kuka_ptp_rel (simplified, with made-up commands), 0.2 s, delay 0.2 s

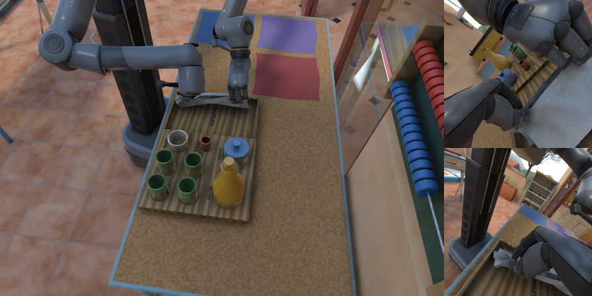R joints -5 60 -9 115 99 -91 -76, 342 -293 79, -18 3 -98, -24 97 7, 0, tips 22 37 124, 24 53 123, 6 51 120, -13 40 66. L joints 76 11 -97 81 47 -32 31, 497 -238 79, 16 1 -99, -26 97 -3, 0, tips 23 -38 124, 24 -54 123, 6 -49 120, -13 -41 67. Torso joints 719. Base. Camera 736 -952 836, -22 54 -81, 92 39 0

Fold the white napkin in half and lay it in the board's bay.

R: PTP_REL {A1 -0.41, A2 -0.07, A3 0.24, A4 -1.64, A5 -0.45, A6 0.34, A7 -2.46}
L: PTP_REL {A1 0.32, A2 -2.47, A3 -0.30, A4 -3.77, A5 3.97, A6 1.22, A7 -2.85}
